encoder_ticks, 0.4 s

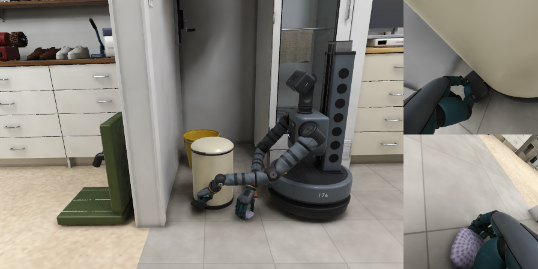R joints 41 6 -87 78 21 -44 37, 365 137 14, -1 3 -100, 65 76 2, 70, tips 15 4 124, 21 88 125, 4 89 125, -12 87 122, -28 92 108. L joints 44 10 -16 44 43 -56 -43, 587 133 71, 0 -2 -100, -78 62 -1, 0, tips 33 -78 94, 29 -110 122, 5 -41 64, -10 -38 59, -22 -37 55. Torso joints 40. Camera 549 1454 898, 4 -95 -30, -100 -3 -3
2510,2118,1056,2933,2285,1545,2472,70,15,4,124,21,88,125,4,89,125,-12,87,122,-28,92,108,2551,2158,1864,2550,2540,1406,1564,0,33,-78,94,29,-110,122,5,-41,64,-10,-38,59,-22,-37,55,40

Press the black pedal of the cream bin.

2511,2119,1055,2932,2290,1542,2470,11,18,47,116,21,64,123,4,76,124,-12,81,122,-27,85,109,2632,2111,1888,2289,2596,1527,1408,0,33,-78,94,29,-111,121,5,-41,64,-10,-38,60,-21,-37,55,40
